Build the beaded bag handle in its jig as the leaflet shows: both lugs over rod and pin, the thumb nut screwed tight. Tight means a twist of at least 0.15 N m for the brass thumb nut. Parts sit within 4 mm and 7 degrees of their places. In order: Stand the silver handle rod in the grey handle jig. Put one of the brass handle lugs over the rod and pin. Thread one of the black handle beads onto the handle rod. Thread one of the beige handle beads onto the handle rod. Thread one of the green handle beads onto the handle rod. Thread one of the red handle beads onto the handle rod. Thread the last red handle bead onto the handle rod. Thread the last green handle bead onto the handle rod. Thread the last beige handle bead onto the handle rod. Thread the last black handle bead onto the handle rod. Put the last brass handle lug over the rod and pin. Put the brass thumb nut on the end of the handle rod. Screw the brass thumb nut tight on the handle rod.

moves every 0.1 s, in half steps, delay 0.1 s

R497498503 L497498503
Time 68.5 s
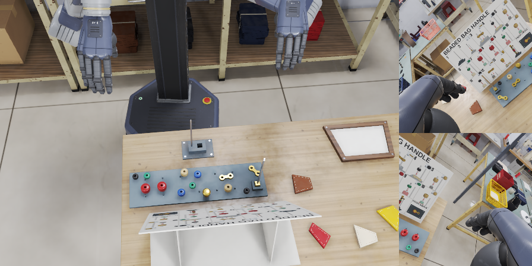C556 R443672410500600500496500400096t515488623i521606624m504606625r487607622l472604602e404682463 L551680438500600500504500600096t515512623i521394624m504394625r487393622l472396602e578693496

B504501502
B513505508
B526511516
R504504493 B536516522
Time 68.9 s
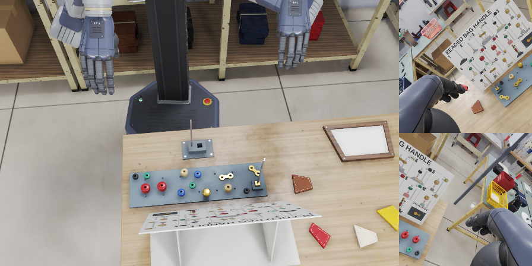C556 R448671406500600500499500400096t515488623i521606624m504606625r487607622l472604602e408681456 L555679436500600500501500600096t515512623i521394624m504394625r487393622l472396602e581693493

B543518526
B545519527
B543518526
B535515522
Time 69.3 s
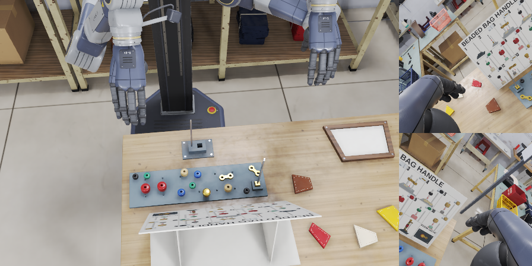C556 R469672384500600501507501400096t515488623i521606624m504606625r487607622l472604602e424681433 L573680422500600501493499600096t515512623i521394624m504394625r487393622l472396602e593693484

B525510516
B512505508
L493494508
hold
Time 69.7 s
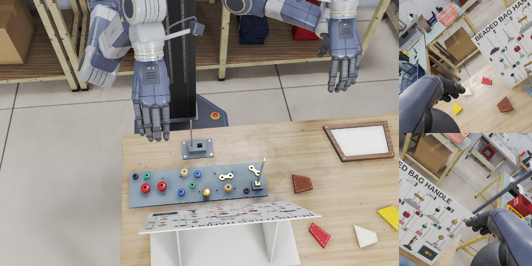C556 R476672378500600500510500400096t515488623i521606624m504606625r487607622l472604602e430681425 L579680419500600500490500600096t515512623i521394624m504394625r487393622l472396602e598693482

hold
hold
hold
hold
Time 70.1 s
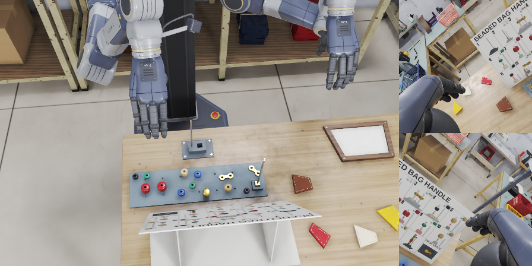C556 R476672378500600500510500400096t515488623i521606624m504606625r487607622l472604602e430681425 L579680420500600500490500600096t515512623i521394624m504394625r487393622l472396602e598693482

hold
hold
hold
hold
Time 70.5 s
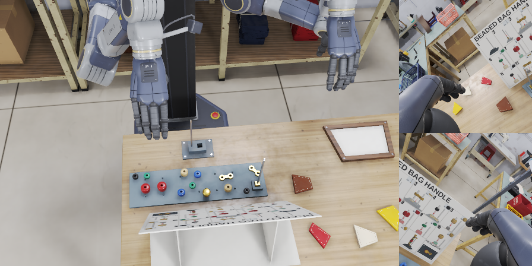C556 R476672378500600500510500400096t515488623i521606624m504606625r487607622l472604602e430681425 L579679420500600500490500600096t515512623i521394624m504394625r487393622l472396602e598693481

R497494501e500494500 L497492501e499494497
R497478501e500478500 L497478501e499480497
R497460503e502462501 L497460503e499462497
R499450504e504454501 L497450503e499454497
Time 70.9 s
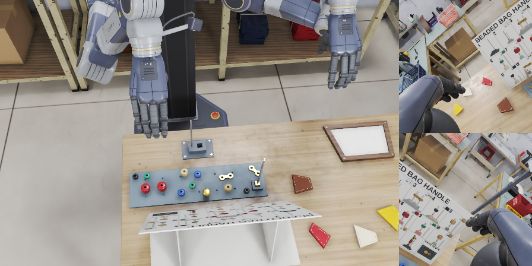C556 R476667378500600500510500400096t515488623i521606624m504606625r487607622l472604602e430677425 L579675420500600500490500600096t515512623i521394624m504394625r487393622l472396602e598688481

R499450504e504452501 L497450503e499454497
R497458503e502460501 L497458501e499460497
R497472501e500472500 L497470501e498472499
R497486501e496486499 Le499484502
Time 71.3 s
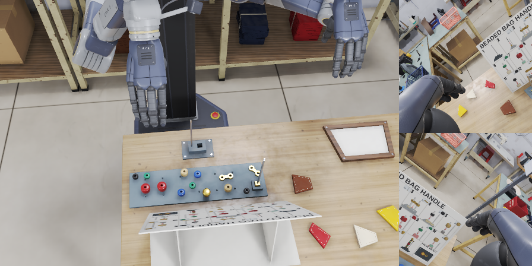C556 R476658378500600500510500400096t515488623i521606624m504606625r487607622l472604602e431668425 L579666420500600500490500600096t515512623i521394624m504394625r487393622l472396602e598679481

L497496503
hold
hold
hold
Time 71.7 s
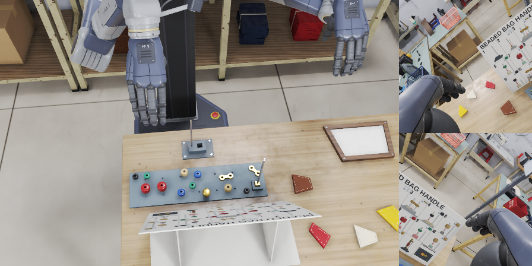C556 R476658378500600500510500400096t515488623i521606624m504606625r487607622l472604602e430668425 L579666420500600500490500600096t515512623i521394624m504394625r487393622l472396602e598679482

hold
Li499500500m500507500r500502500
Li497500500m500533494r500520501l501508504
Li495500500m501555473r501551487l503537506
Li495500500m502550457r502562457l507561486
Lm502527461r502541448l506553460
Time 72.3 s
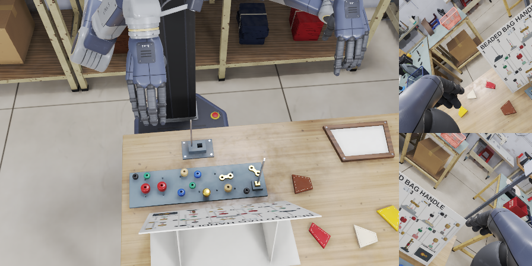C556 R476658378500600500510500400096t515488623i521606624m504606625r487607622l472604602e430668425 L579666420500600500490500600079t515512623i517395624m505441609r488433616l474421609e598679482

Lr502515463l505526456
Lm500503492r501501487l500503474
Lm500501495l500500492
Lm500500496r500500498l500500498
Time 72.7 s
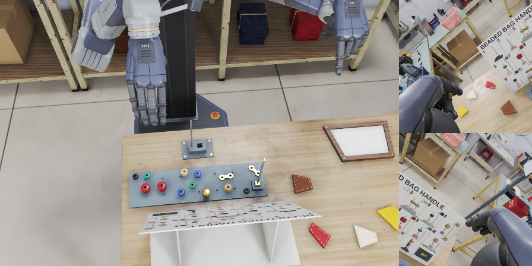C556 R476658378500600500510500400096t515488623i521606624m504606625r487607622l472604602e430668425 L579666420500600500490500600072t515512623i515395624m506457578r490460570l479461564e598679482

Lr500499496l500500496
Ll500499497
Lr500500498l500500498
Ri499500500m500495500r500499500
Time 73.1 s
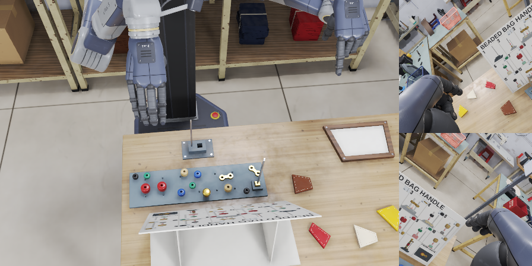C556 R476658378500600500510500400096t515488623i521606624m504606625r487607622l472604602e430668425 L579666420500600500490500600072t515512623i515395624m506456574r490459566l479461560e598679482

Ri497500500m500471496r500482501l500495503
Ri495500500m501447477r501452490l503467506
Rm502448460r502438461l507440489
Ri497500500m502470456r502457449l507443460
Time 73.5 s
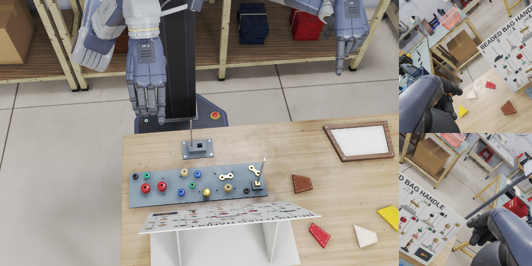C556 R476658378500600500510500400076t515488623i517604624m505554603r488557609l476568607e430668425 L579666420500600500490500600072t515512623i515395624m506456574r490460566l478461560e598679482

Rm501490472r501483462l502471455
Rr501498481l500496471
Rm500499497l500502489
Rr500500495l501500496
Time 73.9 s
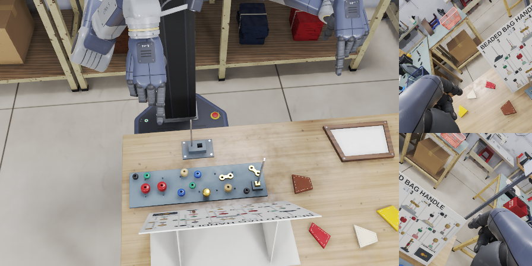C556 R476658378500600500510500400072t515488623i515605624m506544575r490540568l478539562e430668425 L579666420500600500490500600072t515512623i515395624m506456574r490460566l478461560e598679482

hold
hold
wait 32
R496502505t500501500i500497501 L497500501499500502500t500499500i500502501
R497522514500502496500t500509501i500487501e482520498 L493514495499500508500t500491502i500515502e502512507
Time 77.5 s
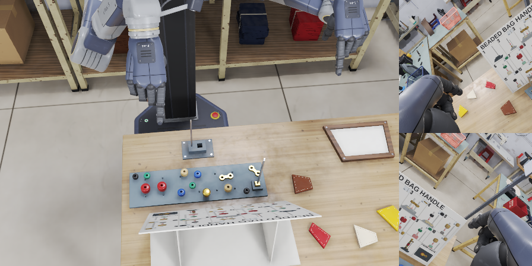C556 R476658378500600500510500400071t515488623i515605624m506544575r490540566l479539560e430668425 L579666420499600500490500600071t515512623i515395624m506456574r490460566l478461560e598679482

R497546525500506489500t500512501i500484499e461540496 L489530490498500516500t500488501i500517499e506522519
R493568536499508485500t500514500i500487496e451564499 L485546482497500526500t500486499i500513496e507532528
R492582544499510480500t500512494i500487485e445578505 L481556476496500533500t500489495i500510486e505542532
R494590547498510478500t500513486i501488484e434576512 L480562473498500535500t500489489i501511484e500554530
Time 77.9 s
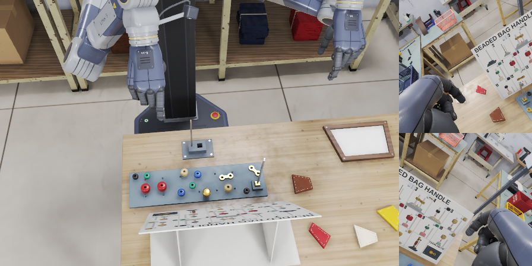C556 R476672385510599498504498400044t515505623i515584619m506544575r490540566l479539560e420681425 L576675415481598499490500600045t515496623i515415620m506456574r490460566l478461560e599686487

R495590549498510478500t500511484i501490488e425564519 L481562472495500537500t500488484i501510488e490564516
R495590549499510480500t500510488i501491496e423554525 L480560473495500537500t501489487i502510495
R497590550499510480500t501511494i500496499e428544529 L479560475496498535500t501488492i501510499
R499590549499512478500t501506499i500499500e436554534 L479560475496498535500t501490498i501505500
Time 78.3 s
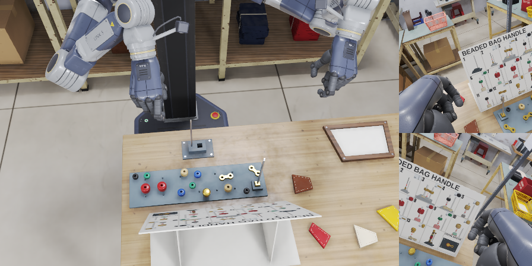C556 R476692395525597495496496400024t516519607i517571608m506544575r490540566l479539560e403693430 L571689409456590496490500600023t516481607i517429608m506456574r490460566l478461560e596700490

R499592549499512478500t501505499i501493498m500500498r500501499l500500499e457574542 L482560474496500535500t501490499i500505500
R499592549499510478500t500499500i500498500m500500499r500501500e470590553 L480562473496500535500t500501499i501502499l500500499
R497590548499510480500t500501499e475594563 L478564473496500535500t500496498i502510496m500500497r500499498l501499498e455570496
R495590547499510480500i500500501m500500501r500500501e476594576 L478564473496500535500t500500501i500502500m501500500r500499500l501500500e451566495
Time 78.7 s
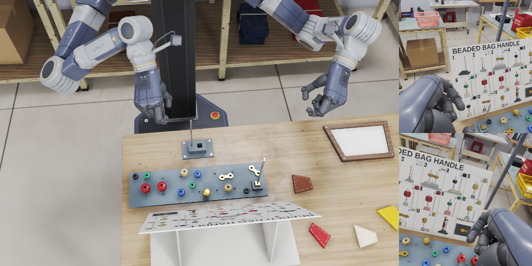C556 R477712405540591491486496401019t516522606i517569607m506543574r490541566l478539559e395711441 L566702403433574493490500600014t517475606i518435606m506456574r490460565l479461559e588716490

R497592548499510480500t501508498i502491497m500500499r500500498l501500499e477594592 L478564473496500535500t500498501m500500501r500500501
R498592546499510478500t500501500i500501500m500500501r500499500l501500500e479592609 L478562473498498535500t500499500i499499501l500500501
R497590544499510480500i499503501r500500501e480584625 L480562473498498535500t501492497i501508497m500500498r500500498l500500498
R495584543498510482500m500500501l500500501e481566627 L482560474496500533500t501498500i500499501m499500500r499500500l499500500
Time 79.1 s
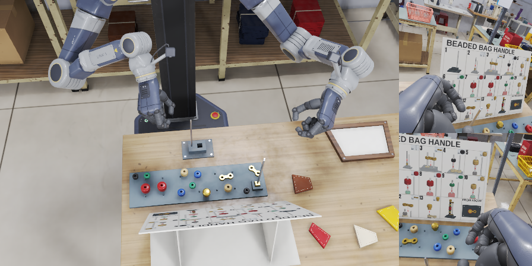C556 R477732415552584487478498402015t517525606i517568607m506543574r490540566l479539559e390731465 L561715396416554492490499599009t517471606i518438606m506457574r490460566l479461559e578727490

R494578540498510482500e477542620 L481556476495500530500m500500501l500500501
R496564535499508485500e473518590 L481556476495498530500i499495502r500500501l500500501
R498550529500506489500 L480558473496498533500
R499534519500502494500 L478562473498500533500
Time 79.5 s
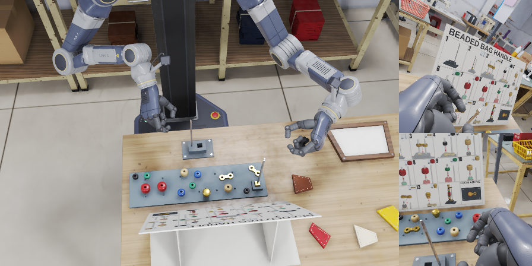C556 R477745422561577482472500404017t517524606i517570608m506543575r490540566l479539560e385736485 L556727390406532490490500599010t518471606i518435608m506457575r490460566l479461560e570733489

R499516508 L475564474498500535500
R499504504500500500500 L475564474496498535500
L475564476496498535500
L480554480496500528500
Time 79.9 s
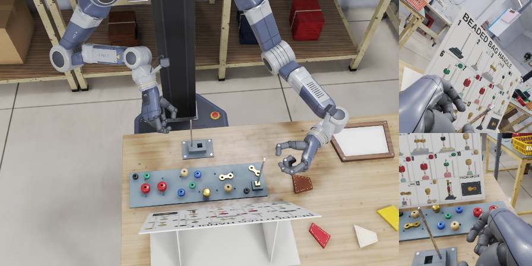C556 R477747423562576482472500404017t517524606i517570608m506543575r490540566l479539560e384736486 L551740384401505490490500599010t518471606i517435608m506457575r490460566l479461560e563735484

L485540484499500521500
L491522490500498513500
hold
hold
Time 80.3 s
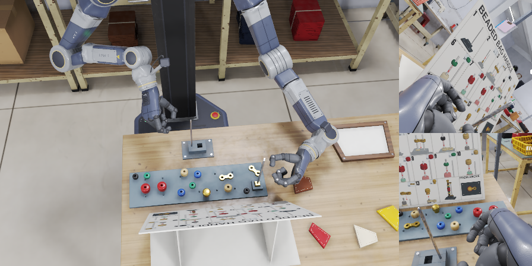C556 R477747423562577482472500404017t517524606i517570608m506543575r490540566l479539560e384736486 L549746381401494489489500599010t518471606i517435608m506457575r490460566l479461560e561734479

hold
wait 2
R499498504
hold
hold
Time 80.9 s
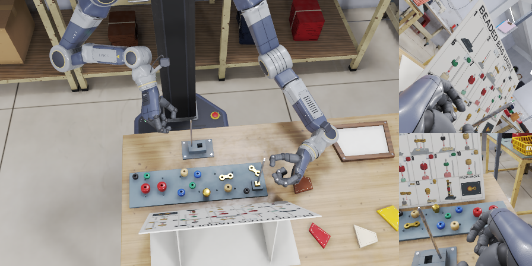C556 R477747423562577482472500404017t517524606i517570608m506543575r490540566l479539560e384736486 L549746381401495489489500599010t518471606i517435608m506457575r490460566l479461560e561734479

L497498503
L485500501500502500500
L473504499
L468504499
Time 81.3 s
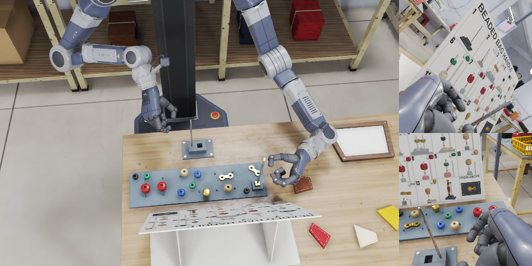C556 R477747423562577482472500404017t517524606i517570608m506543575r490540566l479539560e384736486 L546746381401495490490500600010t518471606i517435608m506457575r490460566l479461560e560735479

L470500500
L475498499498500499500
L479498499
hold
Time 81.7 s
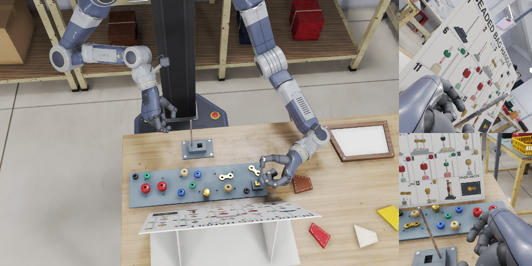C556 R477747423562577482472500404017t517524606i517570608m506543575r490540566l479539560e384736486 L541747381401495490490500600010t518471606i517435608m506457575r490460566l479461560e558736480

L496498500
hold
Lt500495500i501505500
L499500504
Li501505500
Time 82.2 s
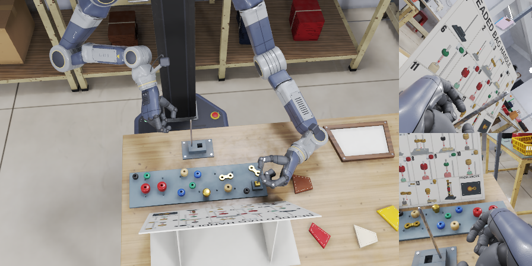C556 R477747423562577482472500404017t517524606i517570608m506543575r490540566l479539560e384736486 L540747380401495490490500600005t518467606i518439608m506457575r490460566l479461560e557737481

Li500505500
Li500505500
Lt500499500i501505500
Lt500497500i501505500
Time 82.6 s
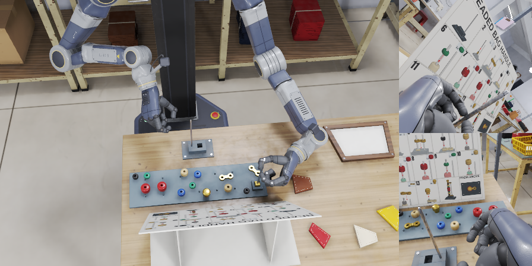C556 R477747423562577482472500404017t517524606i517570608m506543575r490540566l479539560e384736486 L540747381401495490490500600000t518465606i519444608m506457575r490460566l479461560e557737481

Lt500497500i501505500
Lt500501500i500501500
Lt500498498i500503497m500500499r500500499l500500499
Lt501494496i501506495m500500497r500500497l501500497
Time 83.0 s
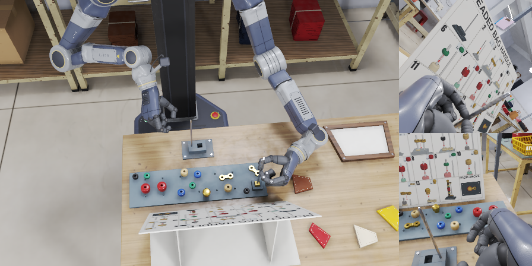C556 R477747423562577482472500404017t517524606i517570608m506543575r490540566l479539560e384736486 L540747381401495490490500600000t518465607i519447608m506457575r490460566l478461560e557737481

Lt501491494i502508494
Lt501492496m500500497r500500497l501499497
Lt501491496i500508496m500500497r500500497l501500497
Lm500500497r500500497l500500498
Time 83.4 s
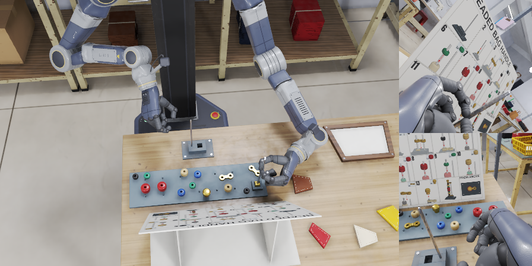C556 R477747423562577482472500404017t517524606i517570608m506543575r490540566l479539560e384736486 L540747381401495490490500600000t518463605i523448607m506457571r490460562l479460556e557737481

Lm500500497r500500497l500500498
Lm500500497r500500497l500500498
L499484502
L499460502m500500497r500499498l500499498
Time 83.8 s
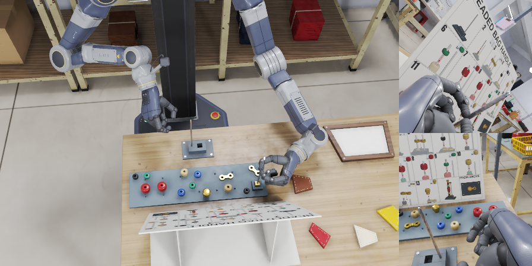C556 R477747423562577482472500404017t517524606i517570608m506543575r490540566l479539560e384736486 L540746381401495490490500600000t518463606i522448608m506456567r490460558l479461553e557737481

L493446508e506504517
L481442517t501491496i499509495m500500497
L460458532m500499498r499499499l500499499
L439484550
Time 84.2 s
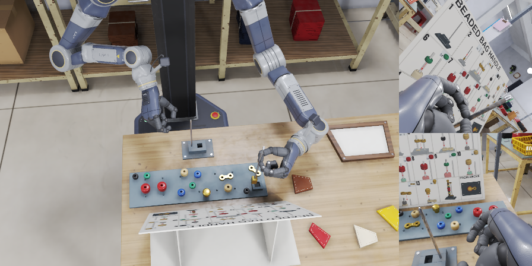C556 R477747423562577482472500404017t517524606i517570608m506543575r490540566l479539560e384735486 L536735384401495490490500600000t517463606i520449608m506456564r490459557l478459552e556740487

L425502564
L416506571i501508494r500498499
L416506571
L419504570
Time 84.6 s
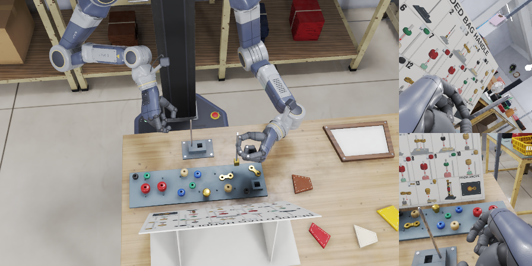C556 R476747423562577482472500404017t517524606i517570608m506543575r490540566l479539560e384735486 L519736398401495490490500599000t517463606i521449608m506456563r490457556l478459551e541747503

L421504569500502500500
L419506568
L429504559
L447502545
